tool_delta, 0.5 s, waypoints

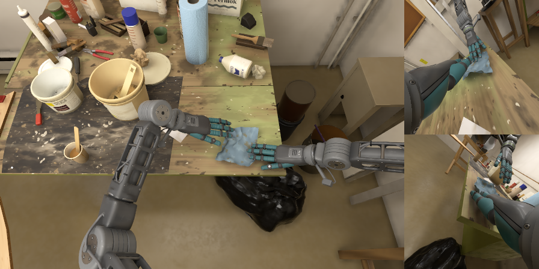R 238 826 299, -13 98 13, -96 -16 24, 36, tips 55 104 75, 27 150 88, 4 160 92, -17 149 93. L -28 735 363, 8 99 11, -99 8 -6, 29, tips 56 -104 74, 27 -144 97, 4 -153 103, -17 -145 97. Base. Camera 1587, -3 89 46, 100 4 0

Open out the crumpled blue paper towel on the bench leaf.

R503491511508501500482i500484519m501482520r500490511 L501499501500500500501t500500500i500500500m500499499r500500500
